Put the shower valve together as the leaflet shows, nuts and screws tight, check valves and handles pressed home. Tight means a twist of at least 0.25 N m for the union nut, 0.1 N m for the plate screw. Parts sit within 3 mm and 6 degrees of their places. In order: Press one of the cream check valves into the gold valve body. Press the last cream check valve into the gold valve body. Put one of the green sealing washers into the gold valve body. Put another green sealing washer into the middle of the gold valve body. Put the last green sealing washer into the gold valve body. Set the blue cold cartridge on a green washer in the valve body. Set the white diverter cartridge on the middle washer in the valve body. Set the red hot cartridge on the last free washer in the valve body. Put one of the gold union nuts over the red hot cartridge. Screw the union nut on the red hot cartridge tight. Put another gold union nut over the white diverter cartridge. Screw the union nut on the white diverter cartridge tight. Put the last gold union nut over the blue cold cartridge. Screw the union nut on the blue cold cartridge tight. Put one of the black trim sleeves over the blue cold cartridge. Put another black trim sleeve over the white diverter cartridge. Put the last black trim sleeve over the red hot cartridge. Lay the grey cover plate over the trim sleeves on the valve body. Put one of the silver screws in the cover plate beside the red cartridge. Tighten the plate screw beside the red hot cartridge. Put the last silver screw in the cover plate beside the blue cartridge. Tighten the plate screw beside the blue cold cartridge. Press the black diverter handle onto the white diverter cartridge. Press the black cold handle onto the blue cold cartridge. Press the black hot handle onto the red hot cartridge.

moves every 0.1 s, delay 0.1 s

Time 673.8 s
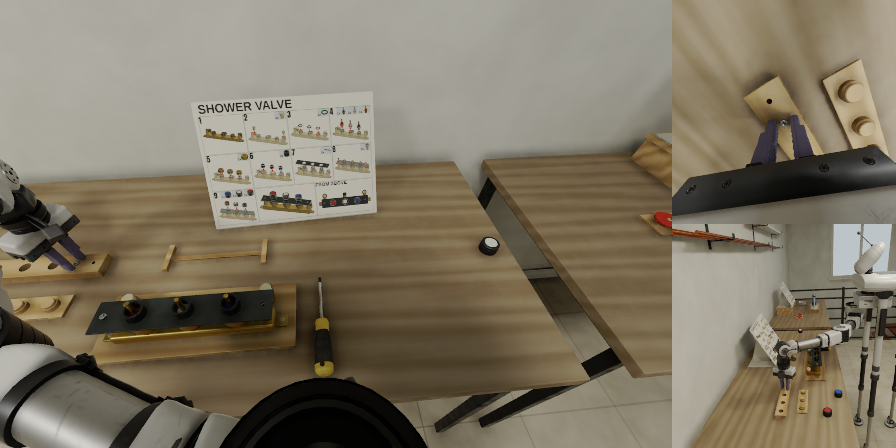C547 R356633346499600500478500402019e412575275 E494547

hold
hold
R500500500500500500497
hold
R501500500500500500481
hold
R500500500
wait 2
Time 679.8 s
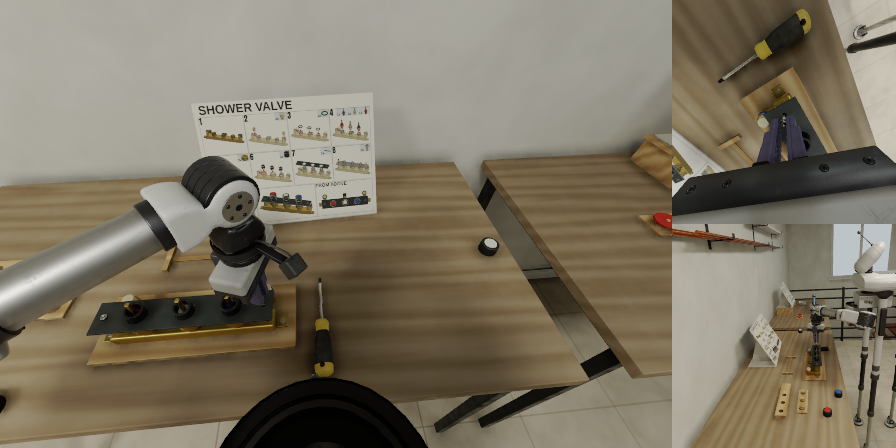C547 R468612314499600500478500402009e411554243 E494547

R500503500
R500503500
R500504500
R500504499e501499498
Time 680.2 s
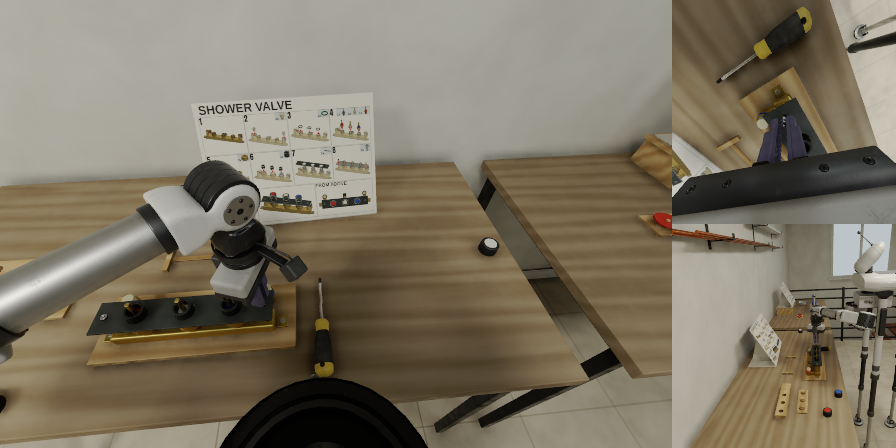C547 R468613314499600500478500402009e411555243 E494547

R500504499
R500503499
R500503500
R500504500
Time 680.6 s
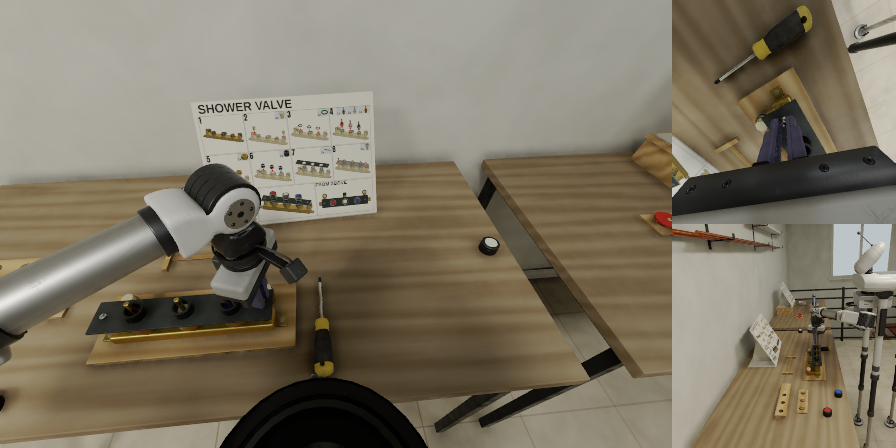C547 R468614313499600500478500402009e411554243 E494547

R500504500
R500504500
R500503500
R500503500
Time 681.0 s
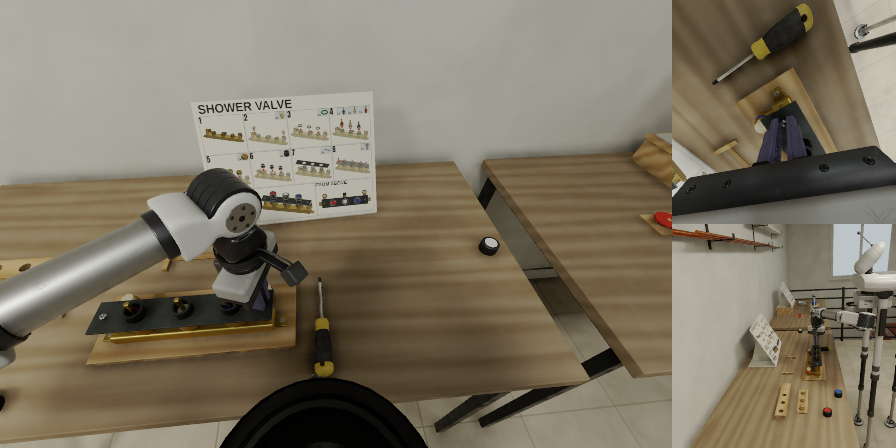C547 R468616313499600500478500402009e411555243 E494547

R500502500
R500502500
hold
R500500500
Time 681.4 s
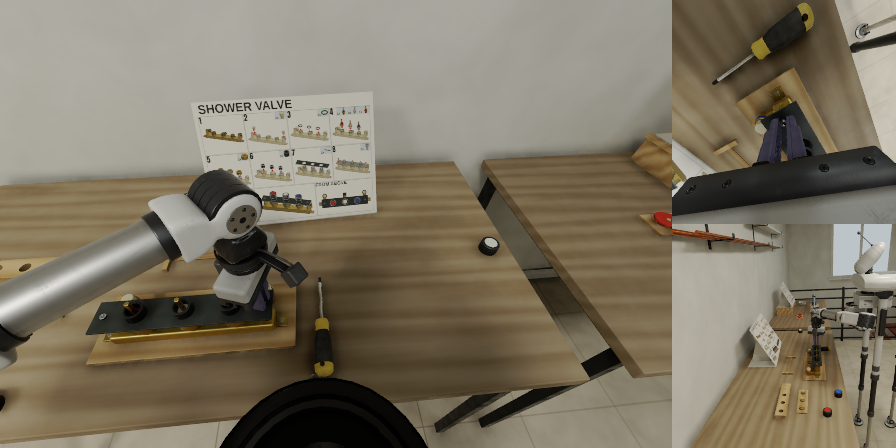C547 R468616313499600500478500402009e411555243 E494547

hold
hold
hold
hold
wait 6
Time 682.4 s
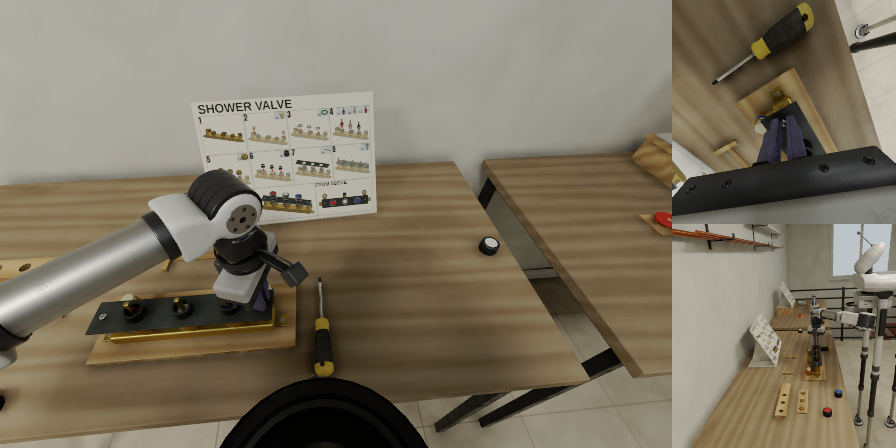C547 R468616313499600500478500402009e411555243 E494547

hold
hold
hold
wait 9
R500500500500502500500
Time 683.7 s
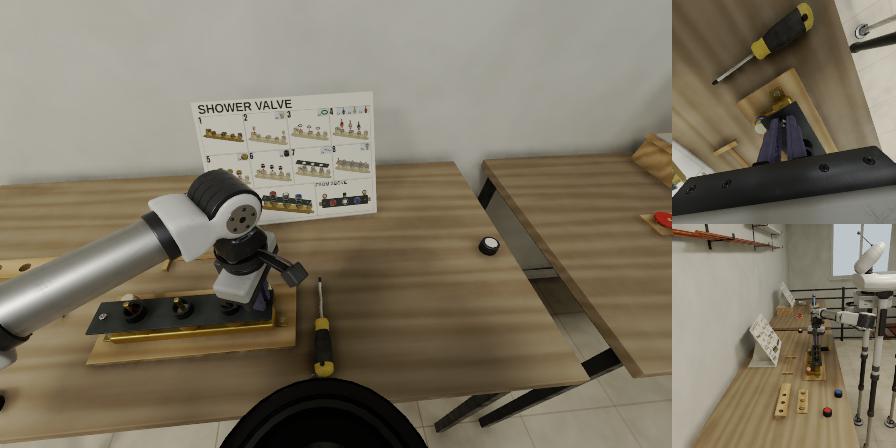C547 R468616313499600500478500402009e411555243 E494547

R500500500500508500500
R500500500500514500500
R500500500500517500500
R499500500500517500500
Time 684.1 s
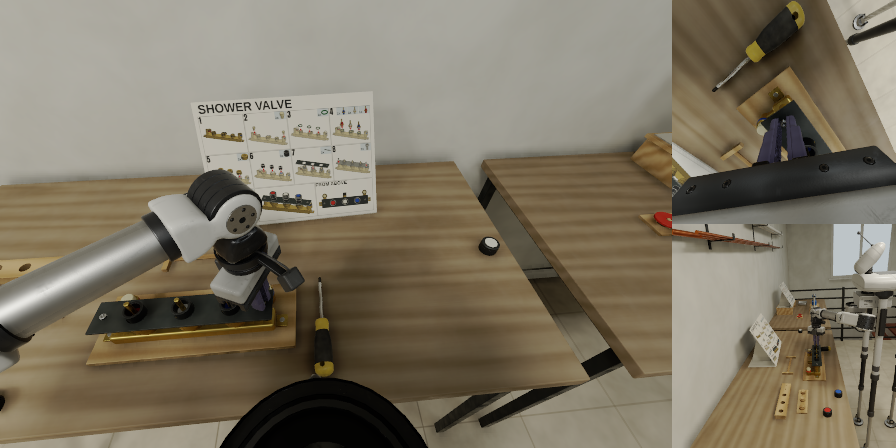C547 R468616313499600500466500406009e411556243 E494547

R499500500499516500500
R499500500499516500500
R500500500500517500500
R500500500500517500500
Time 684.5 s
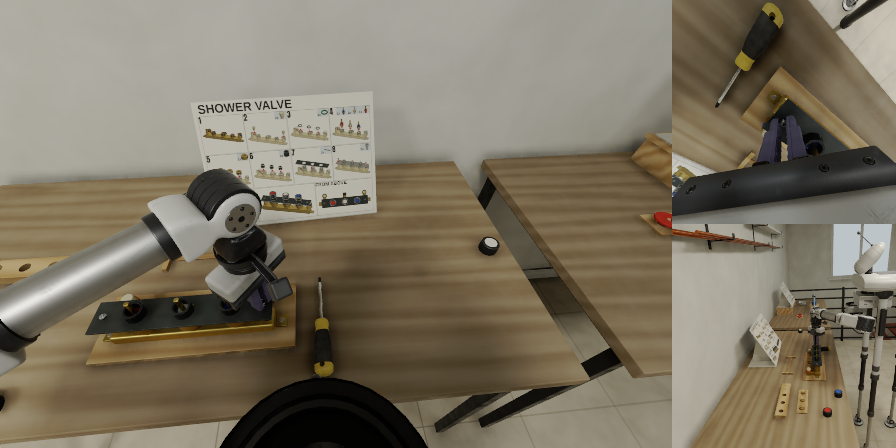C547 R468616313500600500445500417009e410559244 E494547

R500500500500516500500
R500500500500516500500
R500500500500517500500
R500500500500517500500
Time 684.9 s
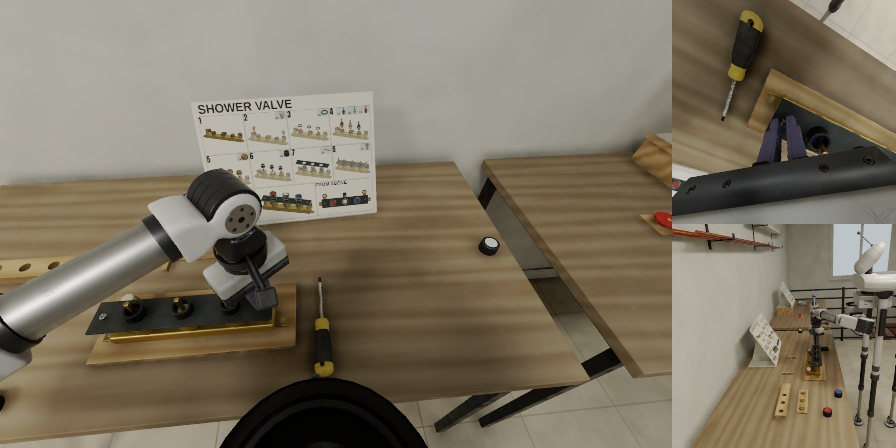C547 R468616313500600500427500431009e409562244 E494547

R500500500500516500500
R500500500500516500500
R500500500500517500500
R500500500500517500500
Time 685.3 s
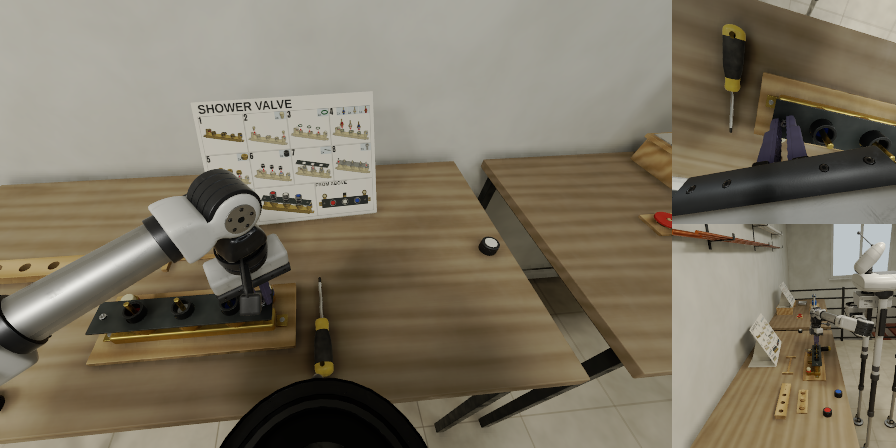C547 R468616313500600500415500448009e409564245 E494547

R500500500500516500500
R500500500500514500500
hold
hold
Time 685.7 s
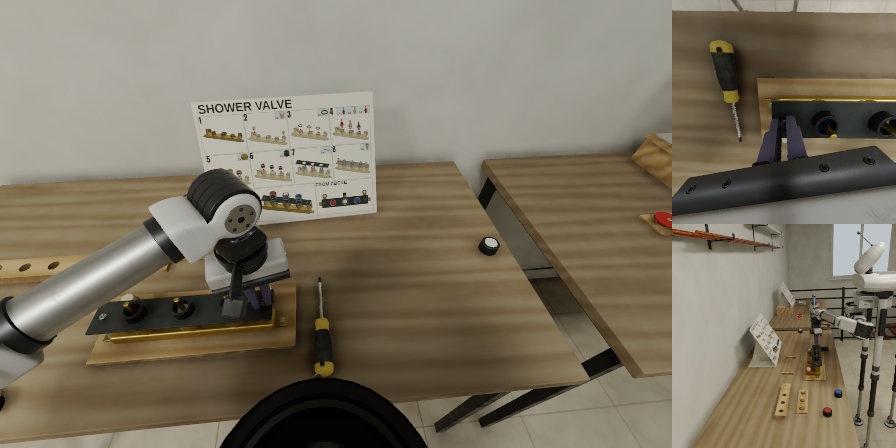C547 R468616313500600500405500470009e409567246 E494547

R500500500500500500500
hold
R500500500500501500500
R500500500500510500500
R500500500500523500500
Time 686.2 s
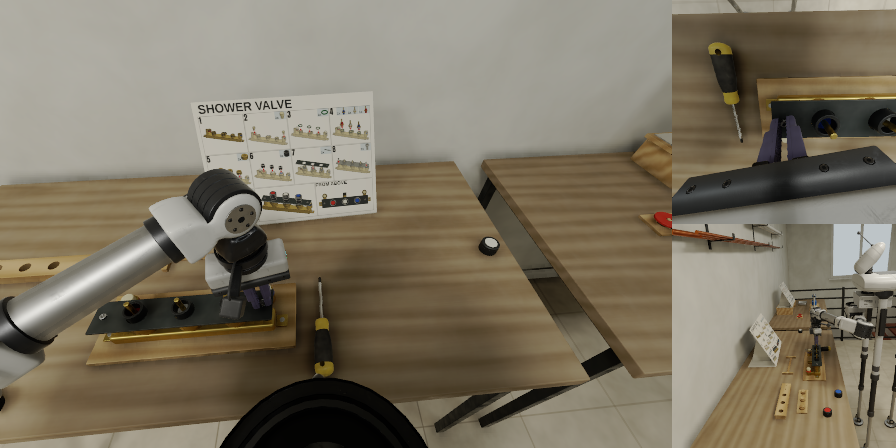C547 R468616313500600500404500471009e409567246 E494547

R500500500500531500500
R500500500500533500500
R500500500500533500500
R500500500500533500500
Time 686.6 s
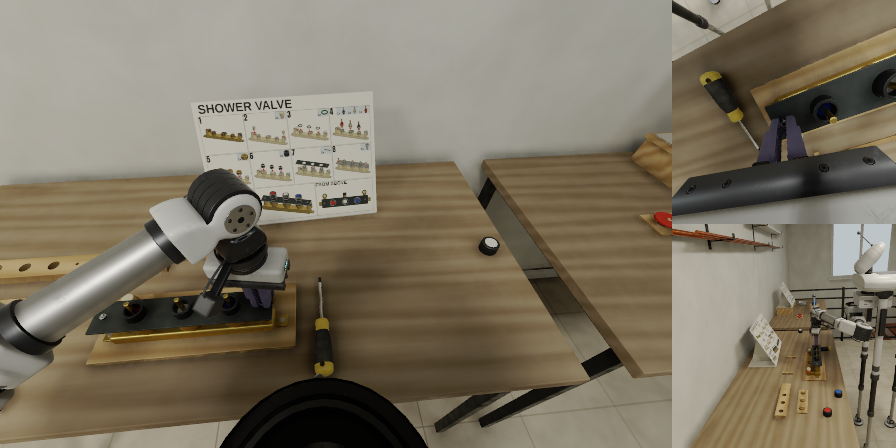C547 R468616313500600500401500513009e408571247 E494547

R500500500500523500500
hold
R500500500500502500500
hold
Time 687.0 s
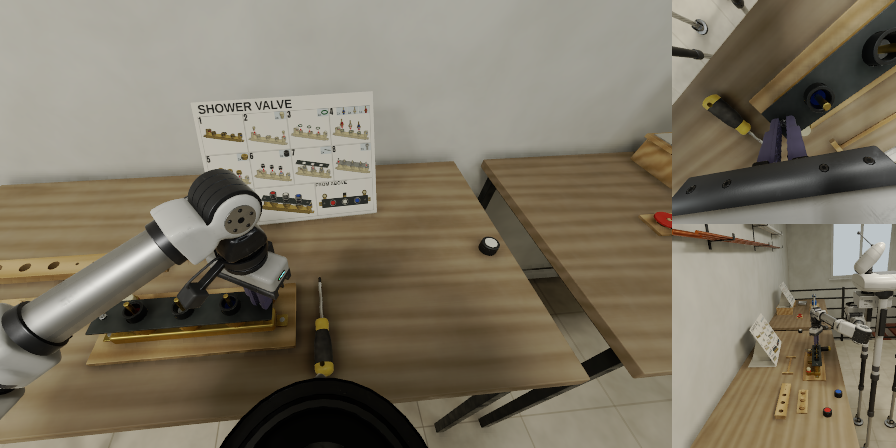C547 R468616313500600500408500538009e408574248 E494547

hold
R500500500500500500515
R500500500500500500507
hold
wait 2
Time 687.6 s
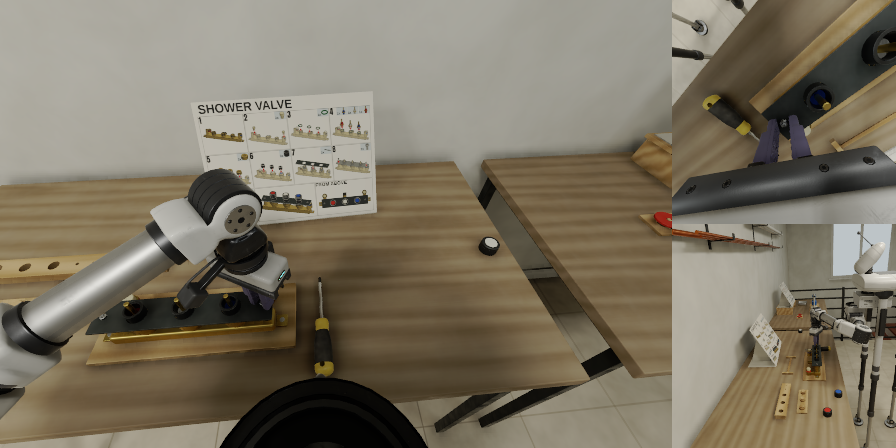C547 R468616313500600500408500539021e408574248 E494547

hold
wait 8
R500500500500495500500
R500500500500483500500
R500500500500473500500
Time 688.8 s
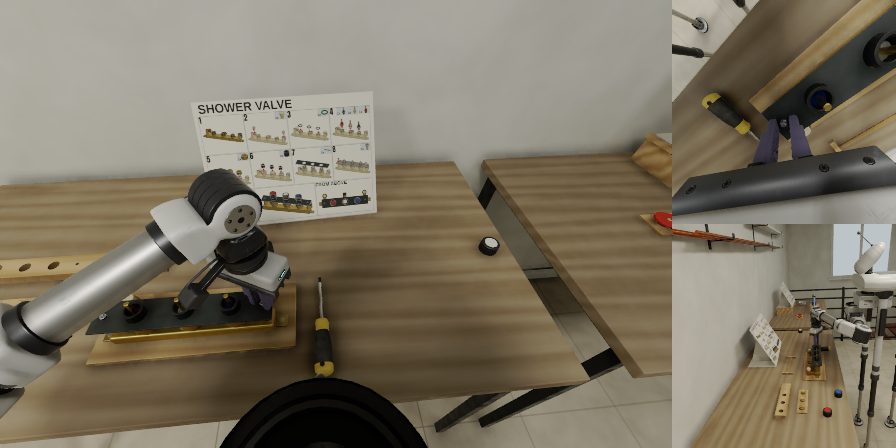C547 R468616313500600500407500537016e408574248 E494547

R500500500500468500500
R500500500500467500500
R500500499500466500500
R500500499500466500500
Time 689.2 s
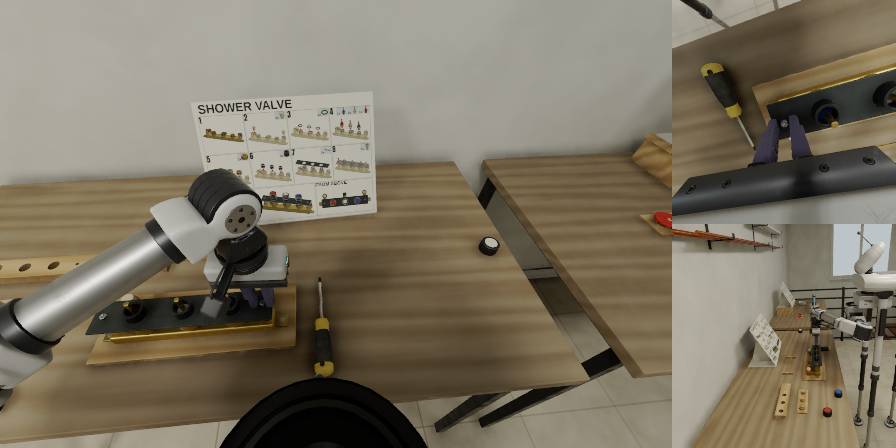C547 R468616313500600500400500497016e408570247 E494547

R500500500500467500500
R499500500500467500500
R500500500500467500500
R500500500500467500500
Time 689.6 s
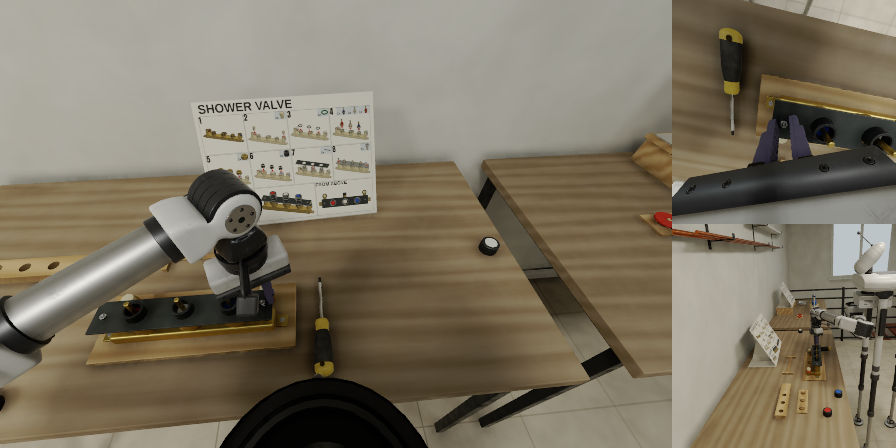C547 R468616313500600500415500447016e409566246 E494547

R500500500500467500500
R500500501501467500500
R500500500501467500500
R501500500500467500500
